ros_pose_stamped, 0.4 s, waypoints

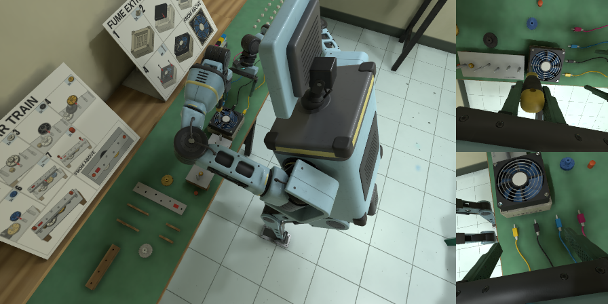R 451 -214 905, 0 50 -86, 100 1 1, 110. L 451 -12 1055, 1 0 -100, -16 -99 0, 32. Base. Camera 119 595 1892, 21 -43 -88, -90 -43 0
right_pose: {position: {x: 0.4506, y: -0.2141, z: 0.9051}, orientation: {x: -0.680, y: -0.685, z: -0.187, w: 0.182}}
right_gripper: {position: 0.1100}
left_pose: {position: {x: 0.4506, y: -0.0119, z: 1.0553}, orientation: {x: 0.997, y: -0.081, z: 0.003, w: 0.001}}
left_gripper: {position: 0.0324}
base: {forward: 0.0000, left: 0.0000, turn_left: 0.000}

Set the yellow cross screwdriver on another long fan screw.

right_pose: {position: {x: 0.4504, y: -0.2145, z: 0.9053}, orientation: {x: -0.680, y: -0.685, z: -0.187, w: 0.182}}
left_pose: {position: {x: 0.4857, y: -0.0118, z: 1.0543}, orientation: {x: 0.999, y: 0.051, z: 0.002, w: 0.000}}
left_gripper: {position: 0.0000}
base: {forward: 0.0000, left: -0.0004, turn_left: 0.000}
